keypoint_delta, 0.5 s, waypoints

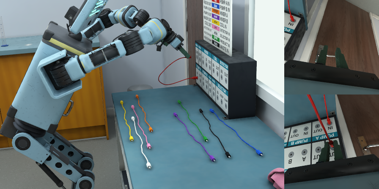R 208 501 2118, 64 77 9, -15 1 99, 13. L 104 465 2301, 61 77 19, -28 0 96, 24. Base. Camera 1540, -2 32 95, 100 6 0

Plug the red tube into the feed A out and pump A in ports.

R530506502498500514502500488 L500500500 B500500500
